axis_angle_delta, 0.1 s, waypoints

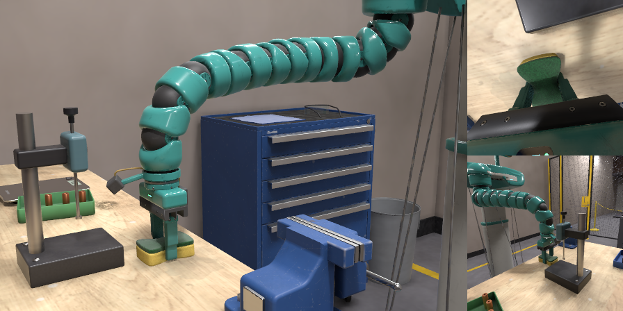R 760 -144 15, 0 1 -100, 0 -100 -1, 44. Camera 1131 670 371, -53 -82 -20, -84 54 -1

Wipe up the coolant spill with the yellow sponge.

position: 0.1 -1.3 0.0; rotation: -0.74 -0.62 0.26 0.5; gripper: 4.2
